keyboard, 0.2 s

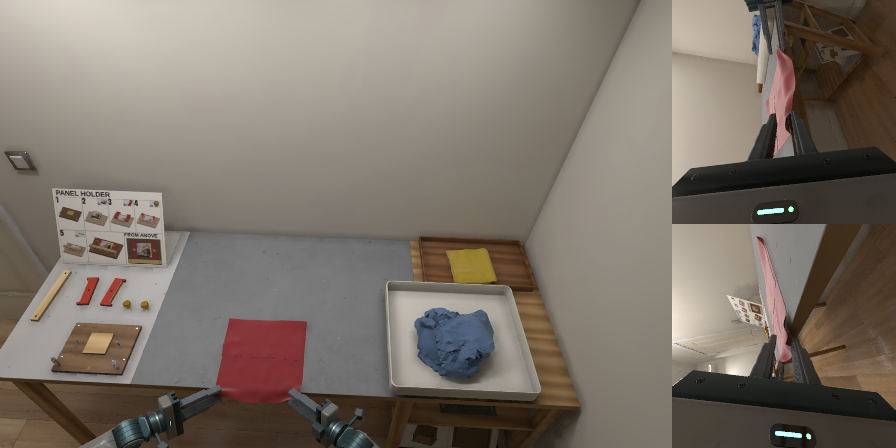R -111 1331 582, -74 23 63, -2 93 -36, 28. L -347 1329 591, 79 23 56, -2 93 -36, 27. Base. Camera 1349, 1 70 71, 100 -2 0

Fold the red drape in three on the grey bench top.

R> f1 s1 x8 L> f2 s1 x3
